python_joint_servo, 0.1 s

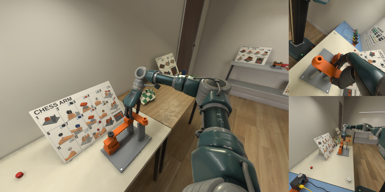R joints 108 70 -109 83 133 -87 -87, 477 -337 955, -1 0 -100, -13 99 0, 30, tips 15 22 124, 23 67 125, 6 67 125, -10 43 56, -22 42 51. Torso joints 624. Base. Head -44 33. Camera 117 -67 1366, 60 -58 -54, -70 -72 0
arm.servo_j([1.883, 1.229, -1.904, 1.453, 2.317, -1.511, -1.519])
arm.gripper.move(0.030)
arm.move_thumb(0.015, 0.022, 0.124)
arm.move_index(0.023, 0.067, 0.125)
arm.move_middle(0.006, 0.067, 0.125)
arm.move_ring(-0.010, 0.043, 0.056)
arm.move_little(-0.022, 0.042, 0.051)
torso.move(0.624)
base.move(0.000, 0.000, 0.000)
head.move(-0.769, 0.570)

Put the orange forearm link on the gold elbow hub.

arm.servo_j([1.869, 1.229, -1.904, 1.451, 2.315, -1.501, -1.528])
arm.gripper.move(0.015)
arm.move_thumb(0.017, 0.046, 0.118)
arm.move_index(0.022, 0.055, 0.122)
arm.move_middle(0.006, 0.056, 0.121)
arm.move_ring(-0.011, 0.042, 0.056)
arm.move_little(-0.021, 0.042, 0.051)
head.move(-0.768, 0.570)
